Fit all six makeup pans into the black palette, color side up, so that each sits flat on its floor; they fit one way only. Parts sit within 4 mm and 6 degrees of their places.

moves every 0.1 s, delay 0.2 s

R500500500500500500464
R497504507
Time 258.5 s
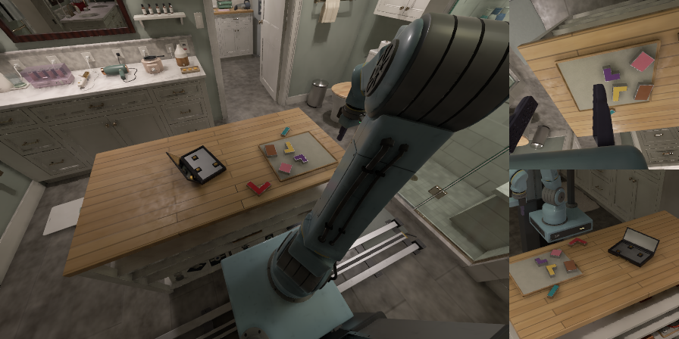C550 R577599368500600500408500461072e548519297

R493510518500501500500
R488517529500505500500
R485522536500509500500
R483524541500511500500
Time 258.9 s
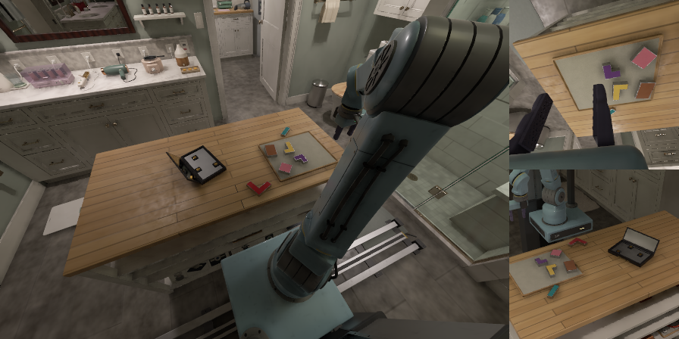C550 R575601372500600500407500462052e549520300

R482525543500513500500
R482525543500515500500
R481525543500516500500
R481525544501517500500
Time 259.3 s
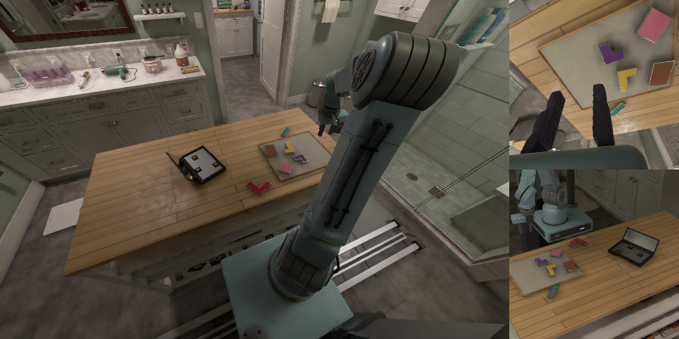C550 R568611389500600500403500478036e553527316

R482525543501518500500
R483525542500518500500
R482525543500517500500
R482525543501517500500
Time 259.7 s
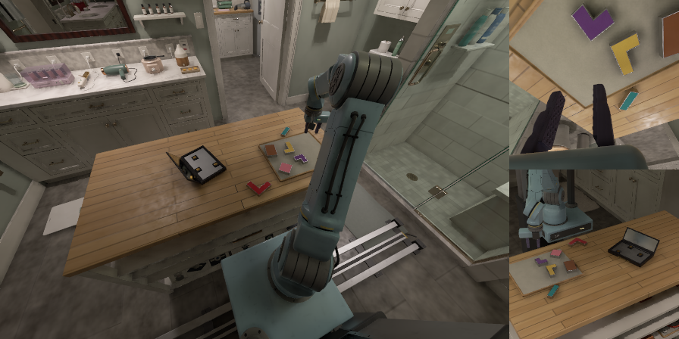C550 R559623410500600500400500507036e552537334

R482525543501517500500
R483525543500516500500
R482525543500514500500e489544536
R483525542501513499500e489546533
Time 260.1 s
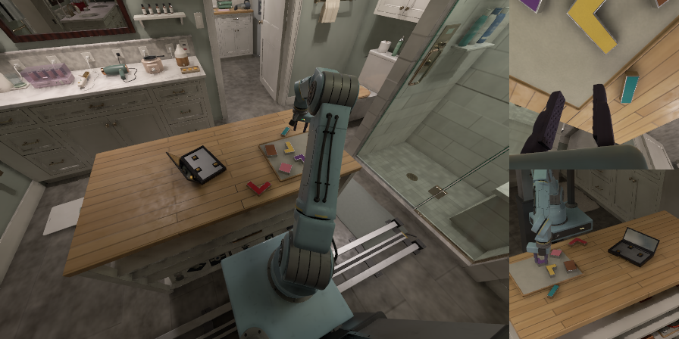C550 R551634429500600500405500532036e547551351

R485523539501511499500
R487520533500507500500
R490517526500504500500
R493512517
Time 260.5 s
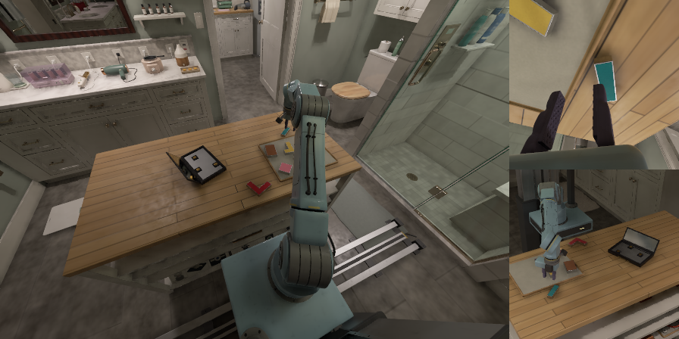C550 R544644446501600499413501548036e542571366

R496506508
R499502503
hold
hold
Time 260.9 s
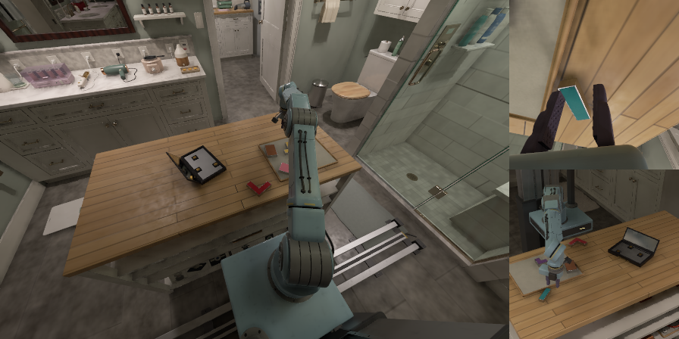C550 R541649452501600499414501550036e539585372

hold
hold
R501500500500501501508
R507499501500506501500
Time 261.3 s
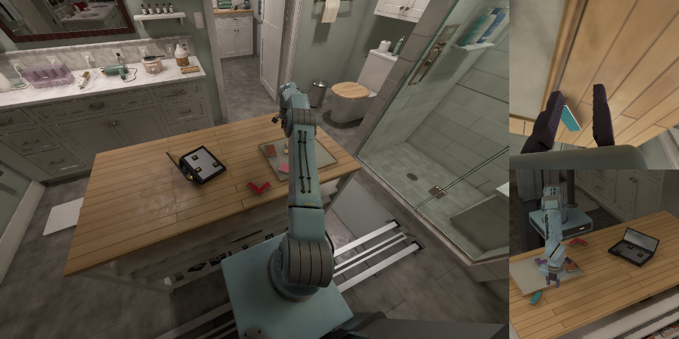C550 R541649453501600500414501550036e539586372

R514499502499513501500
R514499502498523501500
R511500502498530502500
R508500502498534502500
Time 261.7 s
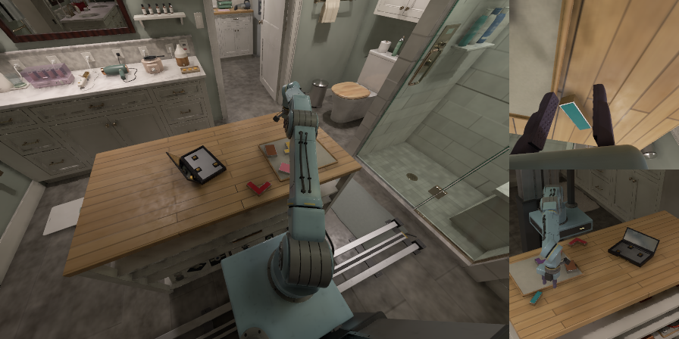C550 R545648453499600499422500562044e540588373

R508500501498535502500
R508500502499535503500
R508499502500535503500
R507500502500535503500
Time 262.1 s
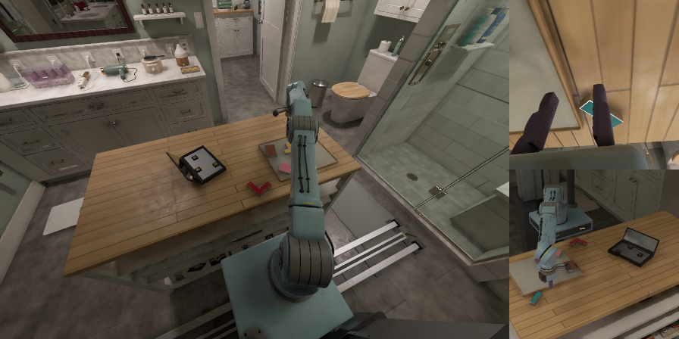C550 R549648454495600497463501593044e542594374

R506500502500535503500
R507499502500535503500
R507499502500535503500
R507499502501535503500
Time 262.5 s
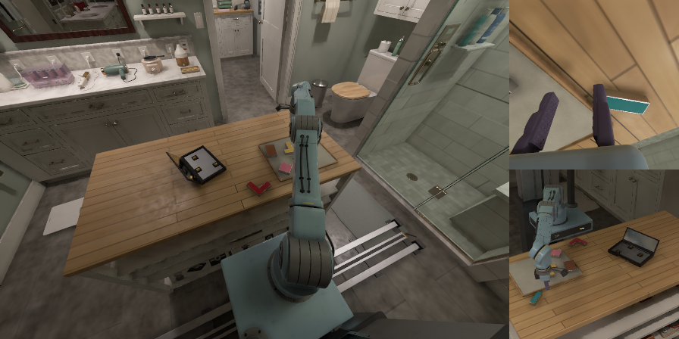C550 R552648455490599501515500599044e545593374

R507500502502535503500
R507499502502535503500
R508499503502535502500
R508500503503535502500
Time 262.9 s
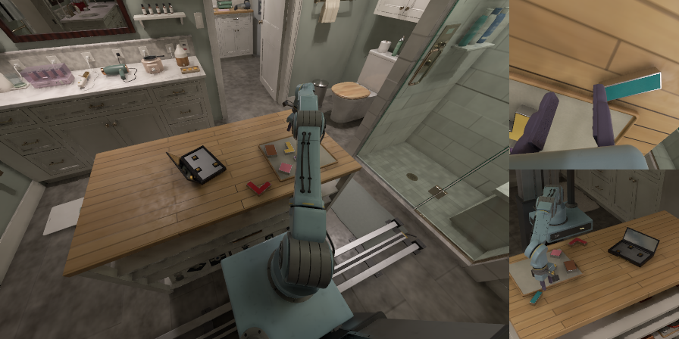C550 R555648456488599509563500577044e546588372

R507500502503535502500
R508499502503535501500
R509500503503535500500e492491497
R510500502503535500500
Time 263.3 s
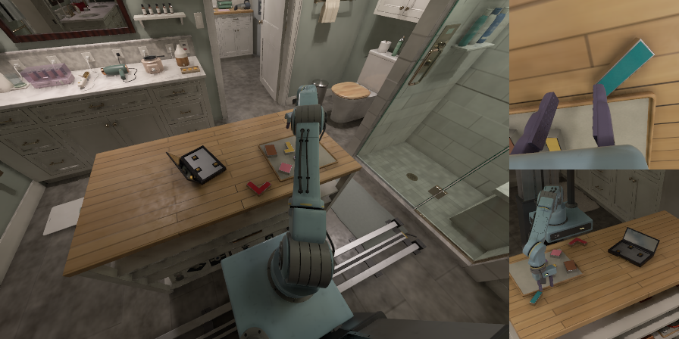C550 R558648457493598518594501534044e544582370

R510500502503535500500
R510500502503533500500
R511501502503531499500
R513502502502524499500
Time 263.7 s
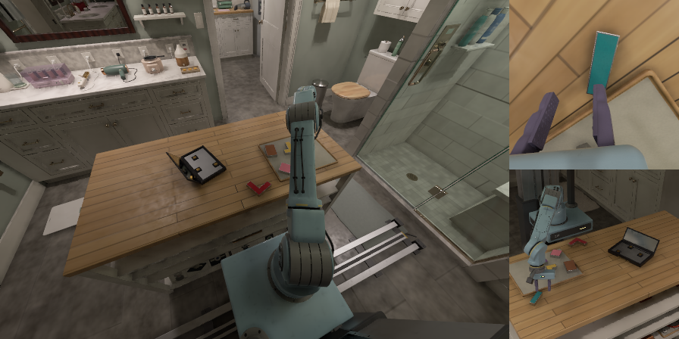C550 R562648458504597523598501482044e540579370

R512504502502515499500
R510504501501507499500
R505502501500502500500e498506502
hold
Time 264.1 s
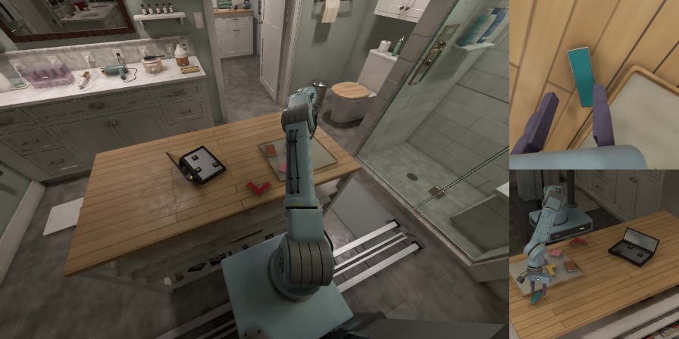C550 R568649459512596524588501453044e536582371

hold
hold
R499505501
R499509501500501499500
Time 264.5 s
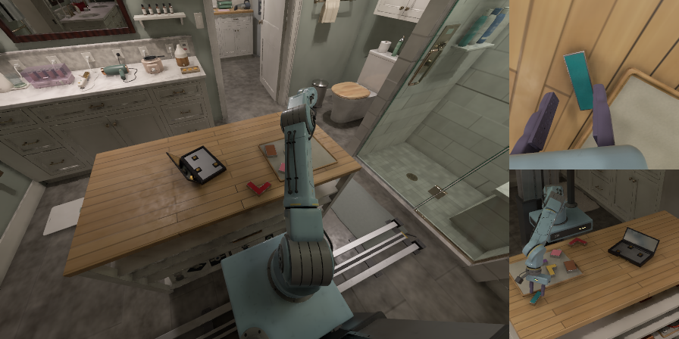C550 R569650459512596524588501452044e536583371

R500512501
R500511501
R500509501e496508503
R499507500500500500487e494507502
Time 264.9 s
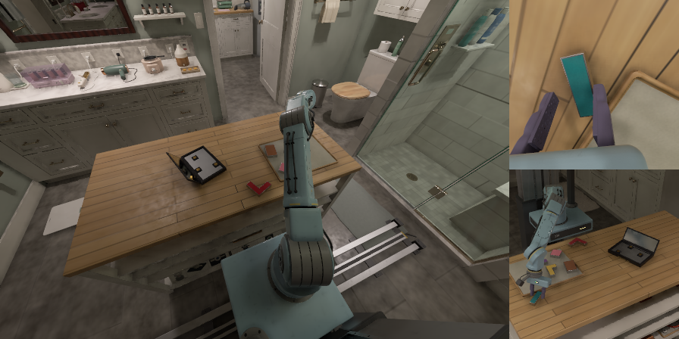C550 R568654459513596523587500451044e536585372

R498504501
R499501501
hold
hold
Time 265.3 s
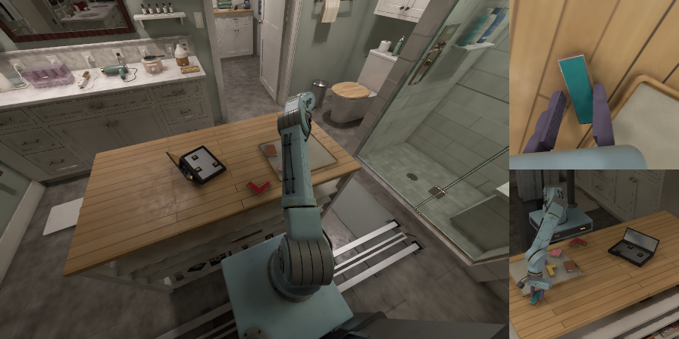C550 R568656460513596523587500451031e534588373

R500500500500500500469
hold
hold
hold
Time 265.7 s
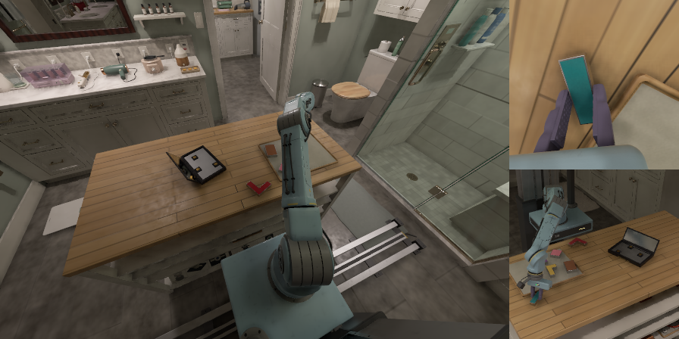C550 R568656460513596523587500451026e534588373

R500499500
R500495500
R500489500
R500481499
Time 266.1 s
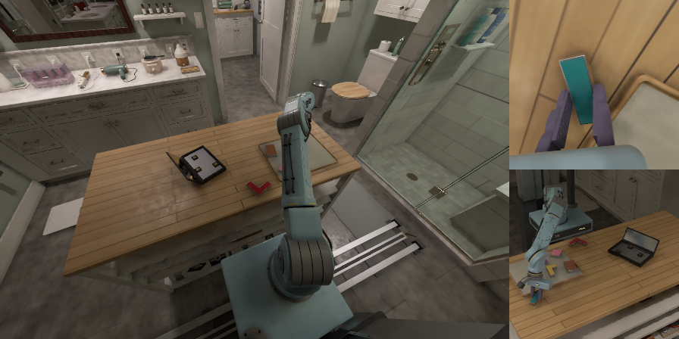C550 R568655460513596523587500451025e534588373

R500477499
R500484500
hold
hold
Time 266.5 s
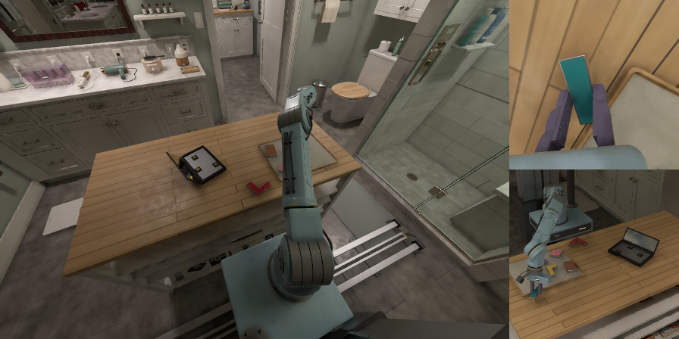C550 R568647460513596524587500451025e534584372

hold
R488495494500497500500
R475491489500493500500
R461489483500483500500
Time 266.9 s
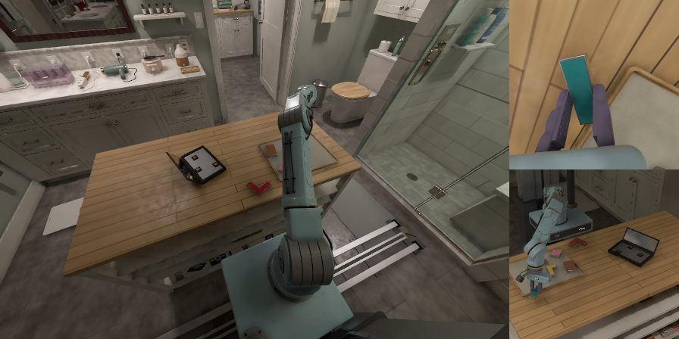C550 R567647459513596523587500452025e534584372

R456493480499474500500
R454494479500469500500
R454496479500467500500
R457497480499467500500
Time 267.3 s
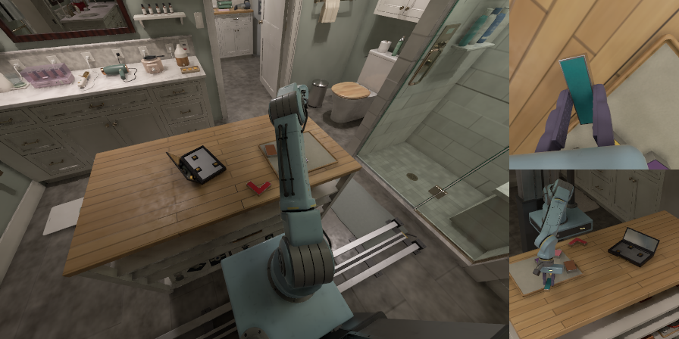C550 R550643452506596526598499480025e525570365

R459498481499466501500
R461499482499466501500
R463500483500466500500
R463501483500466500500e508490493
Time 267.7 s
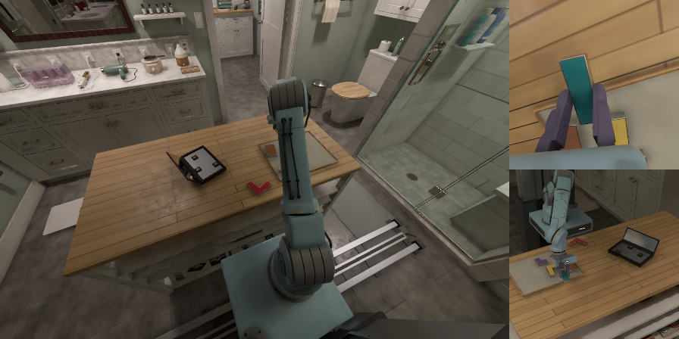C550 R532642443492596526595500531025e523559358

R465501483499467500500
R466500483499467501500
R465500483499466501500
R468500484500466500500
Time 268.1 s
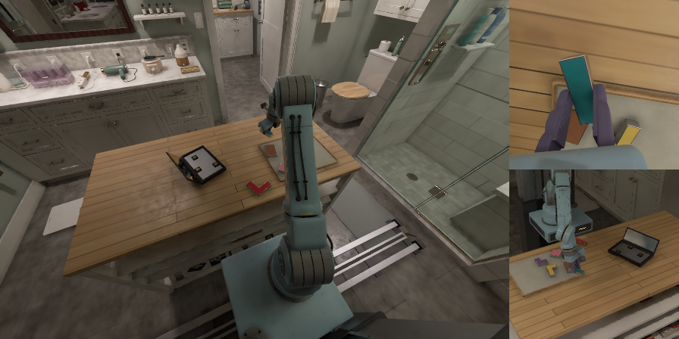C550 R518642436482596520573499569025e525554355

R469500483500466500500
R469500483500466500500
R469500483500466500500
R468500483499466500500
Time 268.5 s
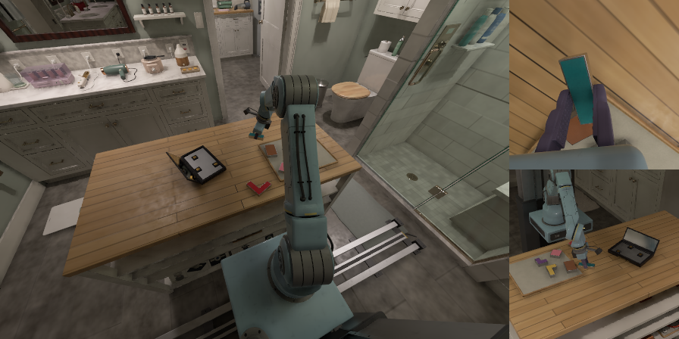C550 R503642429475596508529500596025e526553354

R468500483499466500500
R469501483500467500500
R470501483500467500500e493506505
R469500484500466500500
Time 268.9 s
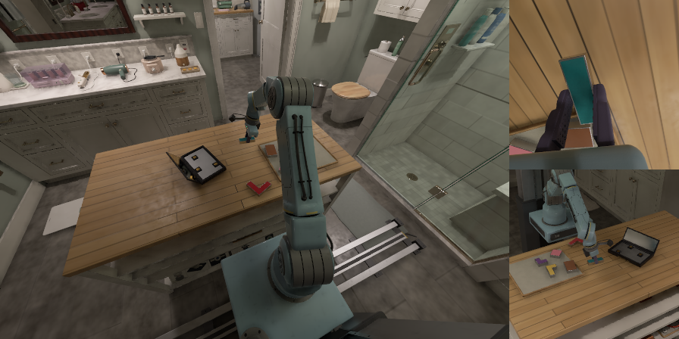C550 R490642421474596494477500597025e523555355

R469500484500466500500
R468501483500466500500
R469500483500466500500
R468500482500467500500
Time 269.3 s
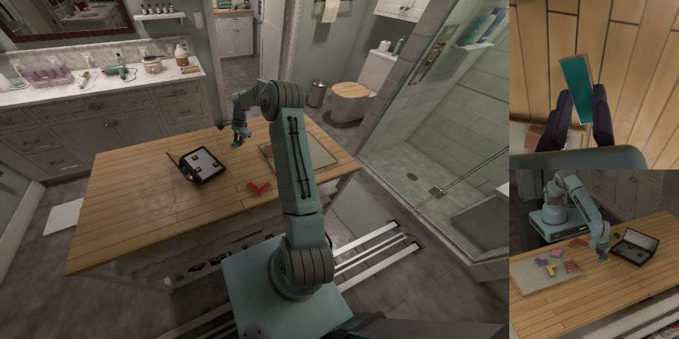C550 R474643413481596481428500569025e518558357

R467501482500467500500
R467500483500467500500
R466501483500466500500
R464501482500466500500
